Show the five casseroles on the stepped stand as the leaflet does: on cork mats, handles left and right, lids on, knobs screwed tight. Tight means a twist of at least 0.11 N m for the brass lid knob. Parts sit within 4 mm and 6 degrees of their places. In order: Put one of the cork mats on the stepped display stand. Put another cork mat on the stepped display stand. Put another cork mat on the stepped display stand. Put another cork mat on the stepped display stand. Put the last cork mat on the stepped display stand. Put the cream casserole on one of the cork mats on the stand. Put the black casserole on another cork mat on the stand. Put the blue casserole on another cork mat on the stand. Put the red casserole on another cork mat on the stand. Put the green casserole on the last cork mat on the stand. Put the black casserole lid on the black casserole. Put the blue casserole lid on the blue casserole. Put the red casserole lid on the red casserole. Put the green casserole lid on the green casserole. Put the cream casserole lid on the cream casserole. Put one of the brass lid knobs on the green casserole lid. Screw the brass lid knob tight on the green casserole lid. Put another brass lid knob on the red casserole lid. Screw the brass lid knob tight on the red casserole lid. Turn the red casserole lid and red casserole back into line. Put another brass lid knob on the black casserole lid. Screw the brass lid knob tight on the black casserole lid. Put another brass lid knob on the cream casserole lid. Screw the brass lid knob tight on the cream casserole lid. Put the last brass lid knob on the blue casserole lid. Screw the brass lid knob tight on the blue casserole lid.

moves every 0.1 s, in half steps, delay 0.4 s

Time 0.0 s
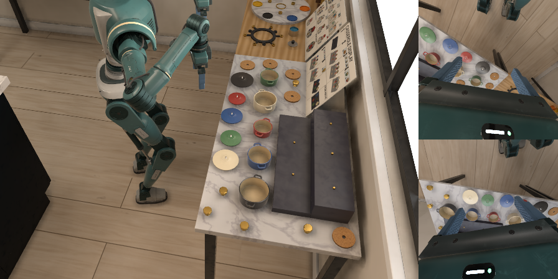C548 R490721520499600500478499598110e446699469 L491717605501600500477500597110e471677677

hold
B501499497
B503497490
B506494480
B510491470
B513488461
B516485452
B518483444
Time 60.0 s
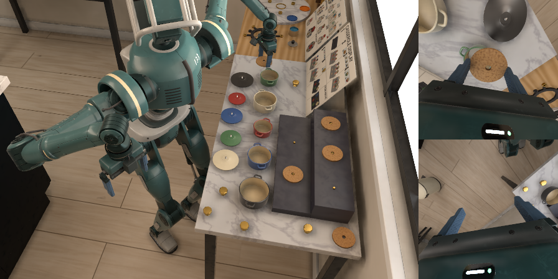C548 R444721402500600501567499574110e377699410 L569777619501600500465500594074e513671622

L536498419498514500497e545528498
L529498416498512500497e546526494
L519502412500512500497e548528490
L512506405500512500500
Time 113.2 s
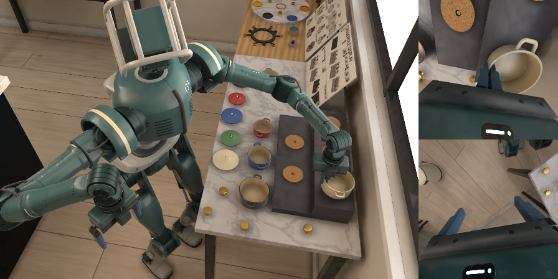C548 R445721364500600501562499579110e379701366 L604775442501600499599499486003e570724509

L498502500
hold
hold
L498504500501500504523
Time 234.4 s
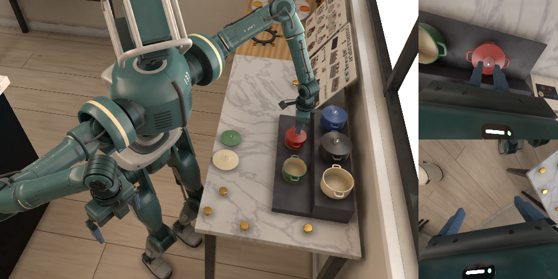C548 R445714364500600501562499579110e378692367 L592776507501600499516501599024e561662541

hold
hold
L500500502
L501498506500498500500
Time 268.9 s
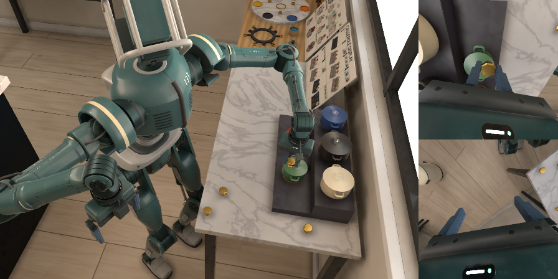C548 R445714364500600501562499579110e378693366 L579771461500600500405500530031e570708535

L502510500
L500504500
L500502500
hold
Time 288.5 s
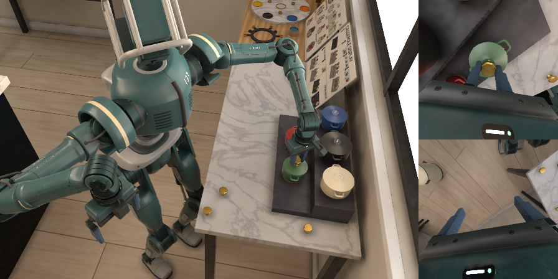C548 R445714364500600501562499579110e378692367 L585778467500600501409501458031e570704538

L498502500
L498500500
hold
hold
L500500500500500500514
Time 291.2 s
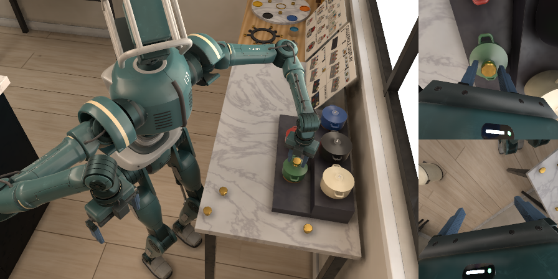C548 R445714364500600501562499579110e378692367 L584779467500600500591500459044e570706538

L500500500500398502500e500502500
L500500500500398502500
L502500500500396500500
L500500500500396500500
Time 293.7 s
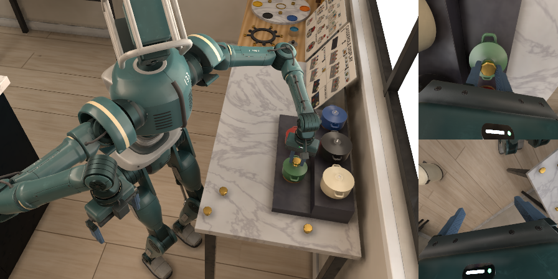C548 R445714364500600501562499579110e378692367 L585779467500600500406500534031e569709539

L500502500500588500500
L500502500500604500500e502492498
Re500500500 L500504500500602500500e502490498
L500504498500604500500
L500504500500604500500
L500504500500604500500
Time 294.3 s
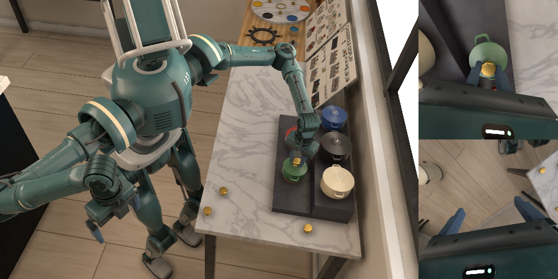C548 R445714364500600501562499579110e378692367 L586779466501600500428500570031e569710539

L500504500500596500500
L500506500500560500500
hold
hold
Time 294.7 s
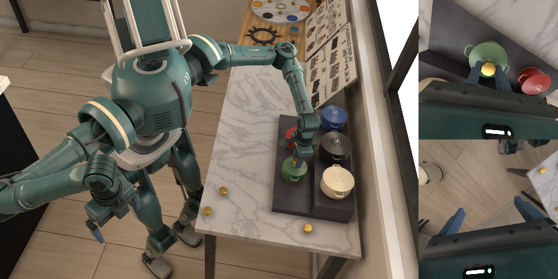C548 R445714365500600501562499579110e378692367 L585779466501600500498500600031e569708538

L500504500500500500500
hold
hold
L500506502500536500500e500492500
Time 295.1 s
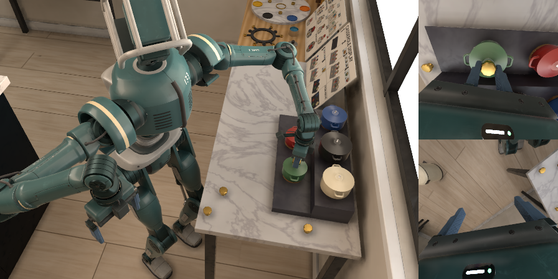C548 R445714364500600501562499579110e378692367 L585779466501600500535500594031e569708538

Re500500500 L500506502500572500500
L500506502500584500500
L500504502500584500500
L500504502500586500500e500494500
Re500500500 L500504502500586500500e500492498
L500504502500586500500e502496498
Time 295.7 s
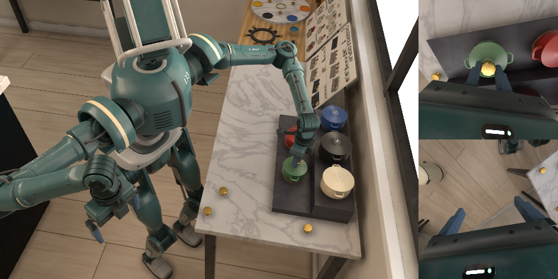C548 R445714365500600501562500579110e377691367 L585779466501600499559500581031e569707538

Re503506496 L502504502502586500500e500498500
L502504502502586500500e500498498
L502504502500580500500e500498498
L502504502500550500500
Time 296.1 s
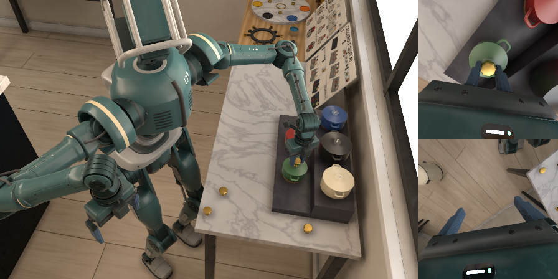C548 R445714365500600501562499579110e378691367 L584779466500600499596500529031e570706538

hold
hold
hold
L502506500500542500500
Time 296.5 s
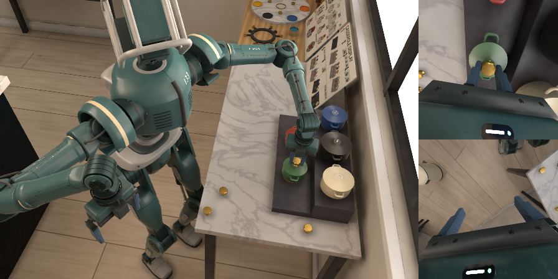C548 R445714365500600501562499579110e378692367 L584779466500600499594500467031e570706538

L502506500500584500500
L502506502500598500500
L502504502500600500500
L502504502500600500500e502494498
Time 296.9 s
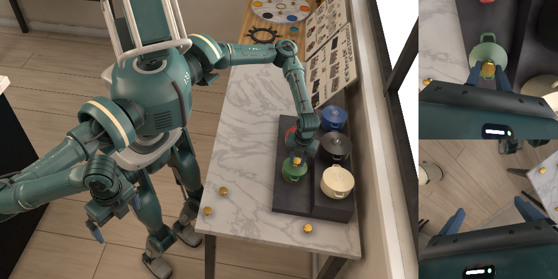C548 R445714364500600501562499579110e378692367 L584779466499600499591500459031e570706538

Re500502500 L502504502500600500500e503492496
L502504502500602500500e500496498
Re498496502 L502506502500600500500e500498498
L500506500500600498500e501498496
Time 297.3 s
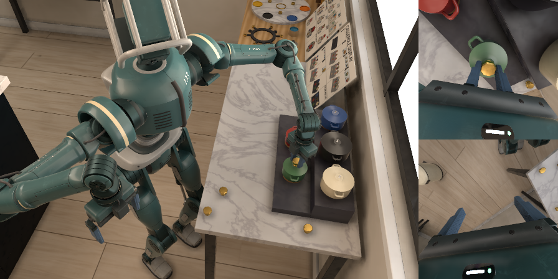C548 R445714364500600501562499579110e378692367 L584779467499600500544500410031e570706538

Re502506498 L500504500500600498500
L502506500500602500500
L502506500500596500500
L502506502500560500500
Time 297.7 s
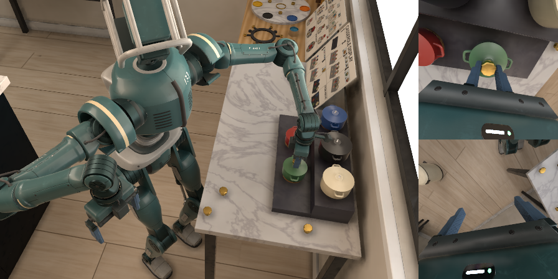C548 R445714365500600501562499579110e378692367 L584779467499600500470500405031e570704538

hold
hold
hold
hold
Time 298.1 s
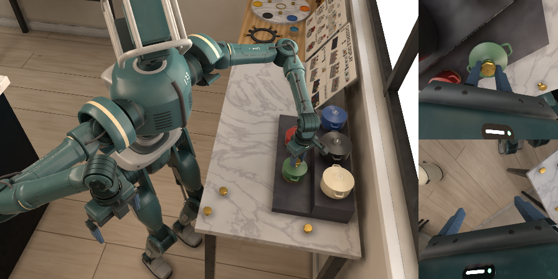C548 R445714364500600501562499579110e378692367 L585779467500600501414500450031e570705538

L500502500500500500515
L500500500500500500513
hold
L500498500500492498500
L500498500500456500500e503494496
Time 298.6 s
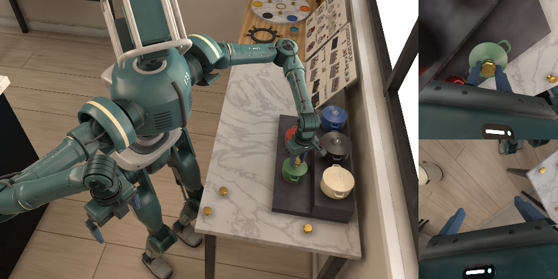C548 R445714364500600501562499579110e378692367 L585779467500600500409500458031e570705538

Re500498500 L502500498500416500500e501494496
L502500498500400500500
L500500500500396500500
L500500502500394500500
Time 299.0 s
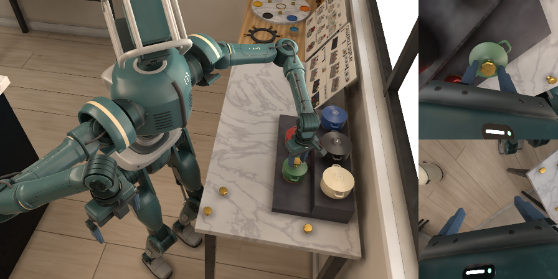C548 R445714364500600501562499579110e378692367 L585779467500600501412501452044e570705538

L500500500500396500500
L500500500500398500500e500498498
Re500500500 L500500500500398500500e500496498
L500500500500396500500e500500498
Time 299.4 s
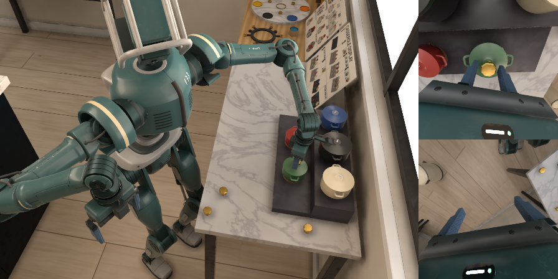C548 R445714364500600501562499579110e378692367 L585779467500600500469500405044e570705538

L500502500500396500500
L500500498500398500500
L500500500500398500500
L500500500500396500500
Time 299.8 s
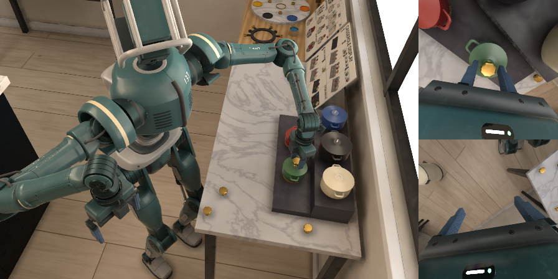C548 R445714365500600501562499579110e378692367 L584779467500600500545500411044e570705538

L498500502500396500500e500498500
Re503506496 L500500500500396500500e500496500
L500500498500396500500e500502500
L500502500500396502500e500506500
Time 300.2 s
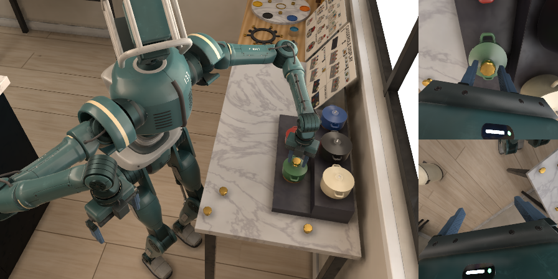C548 R445714364500600501562499579110e378692367 L584779466500600500595500468044e570706538

Re500500500 L500502500500398500500e500504502
L500500500500398500500e500504502
Re498496502 L498500500500396500500e500502500
L500500500500396500500
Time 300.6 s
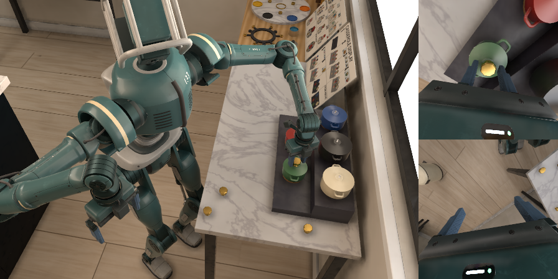C548 R445714364500600501562499579110e378692367 L584779466500600499589500545044e570707538

L502498500500396500500
L500500502500396500500
L500500500500396500500
L500500500500396500500e500500500
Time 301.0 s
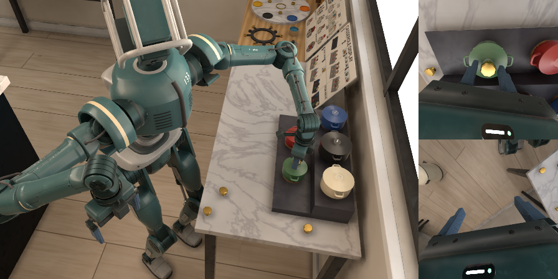C548 R445714364500600501562499579110e378693366 L585779466500600500532500595044e570707538

L500500500500398500500e500496500
Re500500500 L500500500500396500500e500500502
L500500500500404500500
L500500500500438500500
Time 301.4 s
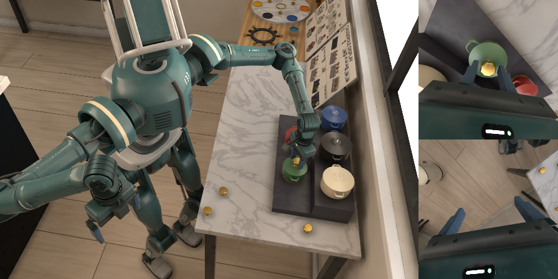C548 R445714364500600501562499579110e378692367 L585779466500600500456500590044e569709538

hold
hold
hold
L500500500500500500460
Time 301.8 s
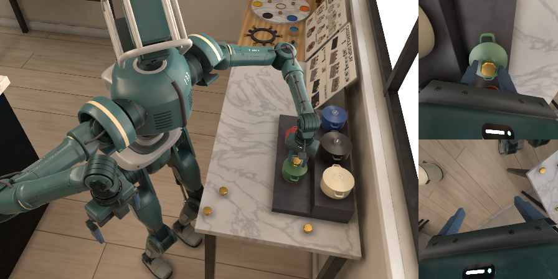C548 R445714364500600501562499579110e378692367 L586779467500600500407500538044e569709538

L500500500500500500460
L500500500500500500460
hold
hold
hold
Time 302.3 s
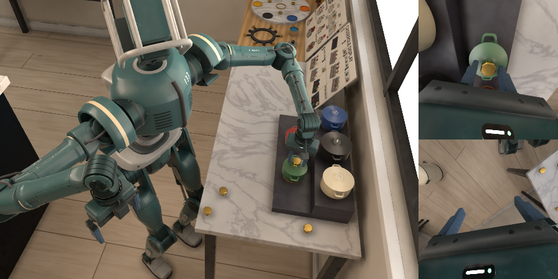C548 R445714364500600501562499579110e378692367 L586779467500600500406500534041e569709539

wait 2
L500500500500544500500
L500502500500588500500
L500502500500602500500
L500502500500604500500e502492500
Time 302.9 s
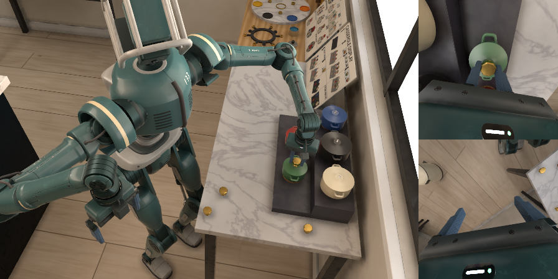C548 R445714364500600501562499579110e378692367 L586779467500600500406500534031e569709539

Re500500500 L500502500500604500500e502490498
L500504500500604500500e500494500
Re498494502 L500506500500604500500e500496500
L500506500500596500500
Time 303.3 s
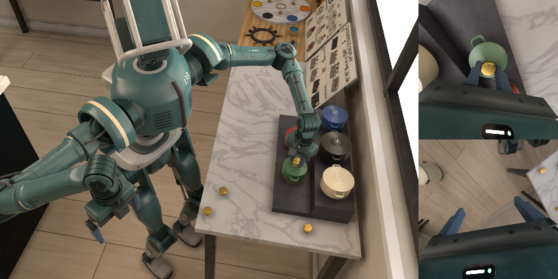C548 R445714364500600501562499579110e378692367 L586779466501600500443500582031e569709538

L500506500500560500500
hold
hold
L500506502500500500500
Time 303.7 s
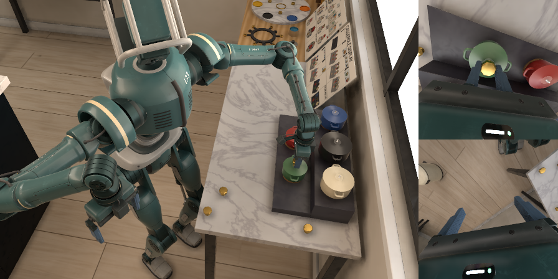C548 R445714365500600501562499579110e378692367 L585779466501600500517500598031e569708538

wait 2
L500506502500536500500
L500506502500572500500
L500506502500584500500
L500506502500586500500e502494500
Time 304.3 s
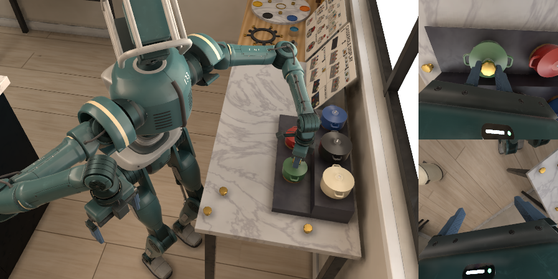C548 R445714364500600501562499579110e378692367 L585779466501600500535500594031e569708538

Re500500500 L500506502500586500500
L500506502500586500500
L500506502500586500500
L500506502500586500500
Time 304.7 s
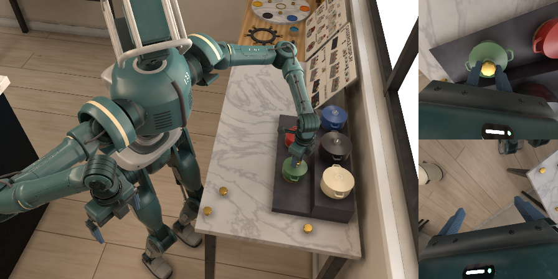C548 R445714364500600501562499579110e378692367 L584779466500600499570500571031e569708538

L500506500502586500500
L502506502500582500500
L502506502500550500500
hold
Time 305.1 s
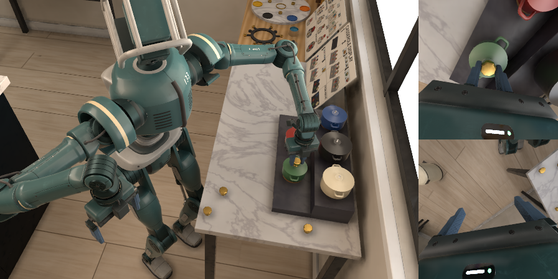C548 R445714364500600501562499579110e378692367 L584779466500600499599500513031e570706538

hold
L502506502500500500500
hold
hold
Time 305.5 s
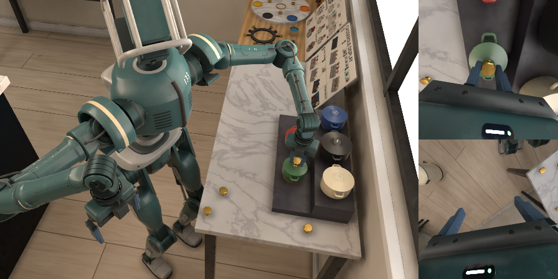C548 R445714364500600501562499579110e378692367 L584779466500600499592500460031e570706538

L502506502500540500500
L500506502500582500500e502494498
Re500502500 L500506500500598500500e503492496
L502506500502600500500e501496496
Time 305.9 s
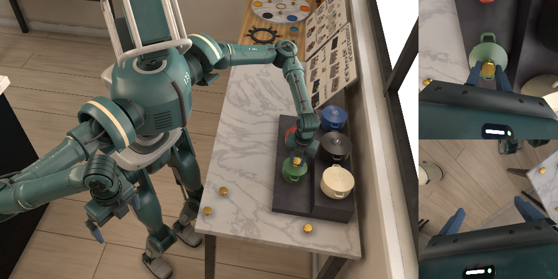C548 R445714364500600501562499579110e378692367 L584779466500600499591500459031e570706538

Re498496502 L502508502500600500500e500498498
L502508502500594500500
L502508502500558500500
L502508502500520500500
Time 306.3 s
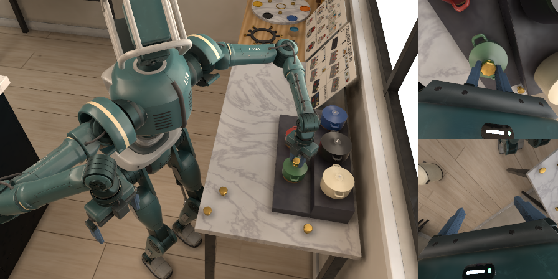C548 R445714364500600501562499579110e378693366 L584779467499600500561500421031e570705538

hold
hold
hold
L502506500500542500500
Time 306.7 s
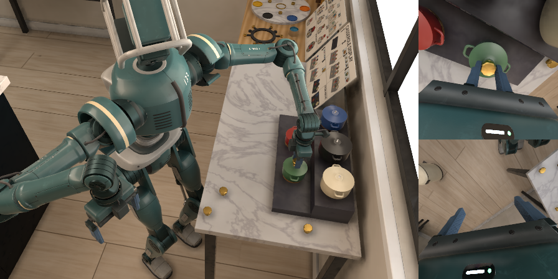C548 R445714364500600501562499579110e378692367 L584779467499600500503500400031e570705538

L502506500500584500500
L500506500500598500500
L500506500500600500500e500494498
Re500498500 L500506500500602500500e501492496
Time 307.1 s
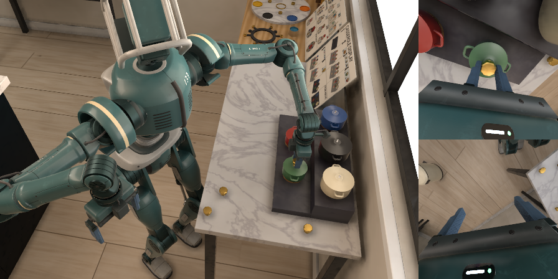C548 R445714364500600501562499579110e378692367 L584779467499600500497500400031e570705538

L500506500500594500500
L500506500500558500500
L500506500500520500500
hold
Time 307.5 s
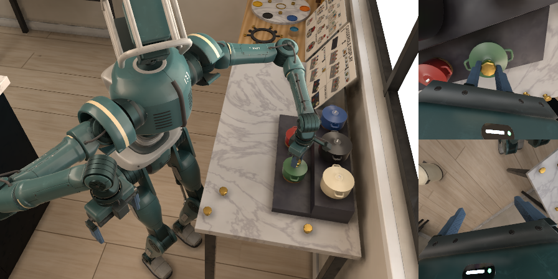C548 R445714364500600501562500579110e377691367 L585779467500600501430500429031e570704537

hold
hold
L500502500500500500515
L500500500500500500513
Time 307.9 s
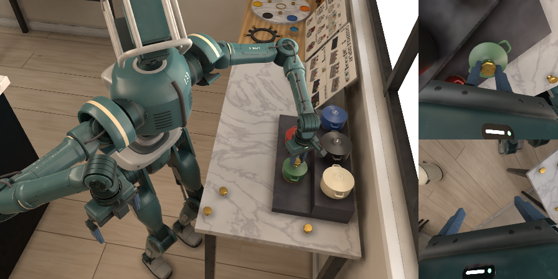C548 R445714365500600501562499579110e378692367 L585779467500600501409500458031e570704537

hold
hold
hold
hold
hold
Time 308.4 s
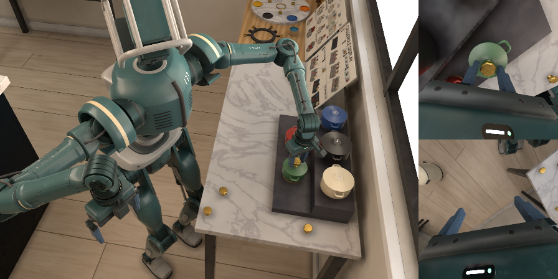C548 R445714364500600501562499579110e378692367 L585780467500600501409500458044e570704537

L500500500500456500500
L500500500500412500500
L502500500500396500500
L502500500500398500500e500498500
L500500500500396500500e500496500
Re502504498 L498498500500396500500
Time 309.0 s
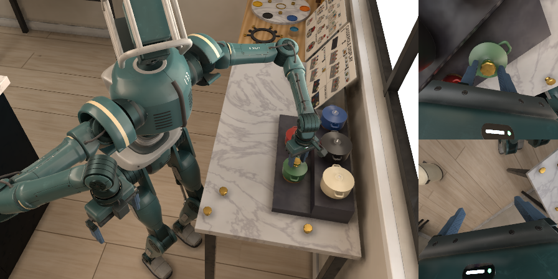C548 R445714364500600501562499579110e378692367 L585779467500600501415500447044e570704537

L498500500500396500500
L500500500500398500500
L502498500500396500500e500498500
L502500502500394500500e502496498
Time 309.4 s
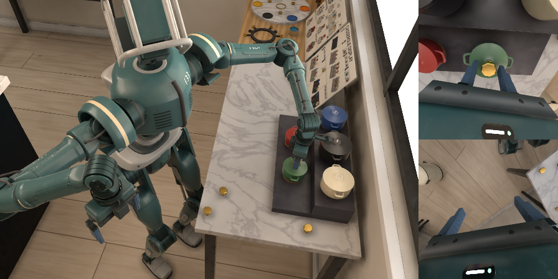C548 R445714364500600501562499579110e377691367 L585779467499600500477500403044e570704538

Re502502498 L500500500500396500500
L498500498500398500500
L500500498500396500500
L500502500500396500500
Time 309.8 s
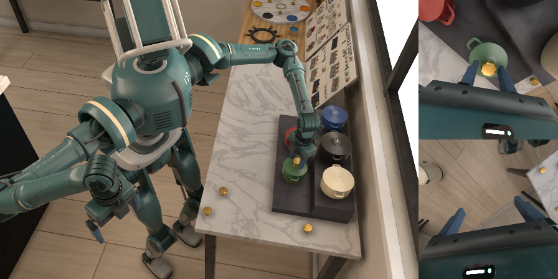C548 R445714364500600501562499579110e378692367 L584779467499600500553500415044e570705538

L500502500500398500500
L500500500500398500500
L500500502500396502500e500500500
L500500500500396500500e500498500
